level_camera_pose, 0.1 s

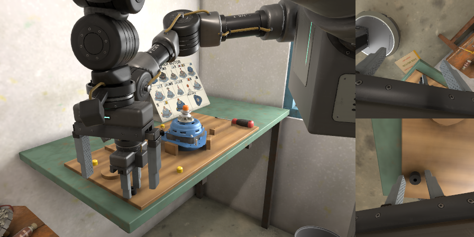R -126 403 613, 0 100 0, 36 0 93, 40. L -98 225 383, 0 100 0, -96 0 28, 110. Base. Camera 430, 0 32 95, 100 1 0
R469601403500600500536500593040 L476556346500600500404500528110 B500500500

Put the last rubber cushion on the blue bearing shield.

R468601403500600500536500593032
